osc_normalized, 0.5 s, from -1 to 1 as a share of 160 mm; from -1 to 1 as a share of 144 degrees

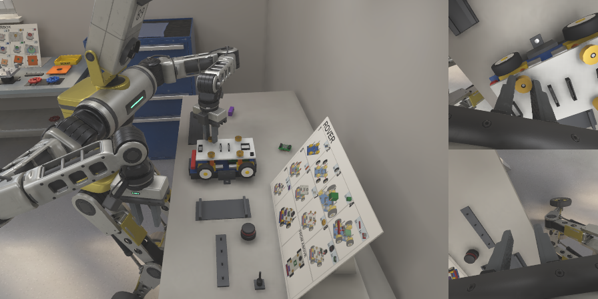R 329 -361 183, 0 -1 -100, -99 -14 0, 32. L 318 98 108, 0 -1 -100, 94 -35 0, 24. Base. Camera 665 -789 753, -26 76 -59, 95 30 -3

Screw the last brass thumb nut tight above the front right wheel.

[0.000, 0.000, 0.000, 0.000, 0.000, 0.000, 0.41, 0.006, -0.002, -0.001, -0.001, 0.003, -0.445, 1.00, 0.000, 0.000, 0.000]
